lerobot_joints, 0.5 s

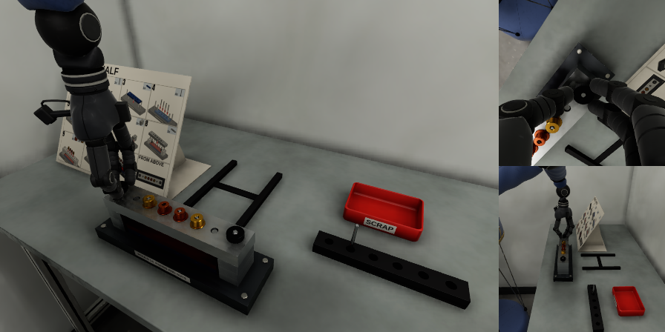R joints 119 22 -108 124 -69 19 155, 579 3 127, 0 0 -100, 80 59 0, 18, tips 0 -22 178, 15 20 179, -15 19 178. Torso joints 605. Base. Camera 319 -420 435, 74 40 -54, 47 -88 -1
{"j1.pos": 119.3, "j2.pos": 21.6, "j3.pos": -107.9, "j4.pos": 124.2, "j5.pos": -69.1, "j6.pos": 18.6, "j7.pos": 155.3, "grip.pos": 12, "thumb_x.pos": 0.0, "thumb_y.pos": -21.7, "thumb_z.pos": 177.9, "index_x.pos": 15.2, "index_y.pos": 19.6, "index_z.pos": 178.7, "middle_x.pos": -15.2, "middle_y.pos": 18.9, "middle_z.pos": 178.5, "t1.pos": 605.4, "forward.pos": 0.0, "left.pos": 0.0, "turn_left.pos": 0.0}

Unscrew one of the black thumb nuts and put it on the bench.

{"j1.pos": 119.6, "j2.pos": 21.4, "j3.pos": -108.4, "j4.pos": 124.1, "j5.pos": -68.9, "j6.pos": 18.4, "j7.pos": 141.7, "grip.pos": 1, "thumb_x.pos": 0.0, "thumb_y.pos": -6.0, "thumb_z.pos": 170.4, "index_x.pos": 15.2, "index_y.pos": 9.8, "index_z.pos": 173.5, "middle_x.pos": -15.2, "middle_y.pos": 11.0, "middle_z.pos": 174.0, "t1.pos": 605.4, "forward.pos": -0.1, "left.pos": -0.1, "turn_left.pos": 0.0}
